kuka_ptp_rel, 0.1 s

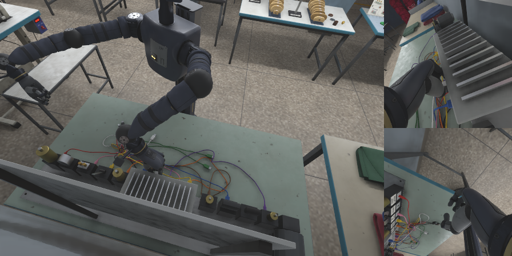R joints 86 29 -80 28 -67 99 -102, 654 -243 155, -24 91 -34, 9 -33 -94, 10, tips 18 29 107, 18 65 108, 6 43 74, -10 41 66, -22 40 59. L joints -60 143 34 88 -89 86 -17, 556 413 115, 22 12 -97, 47 -88 0, 1, tips 5 -37 123, 15 -61 126, 7 -45 63, -10 -43 56, -22 -42 51. Torso joints 652. Base. Camera 684 677 862, -46 -34 -82, -65 76 5

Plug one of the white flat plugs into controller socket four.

L: PTP_REL {A1 0.04, A2 0.00, A3 0.00, A4 0.13, A5 0.01, A6 0.02, A7 0.10}
L: GRIP(0.0)
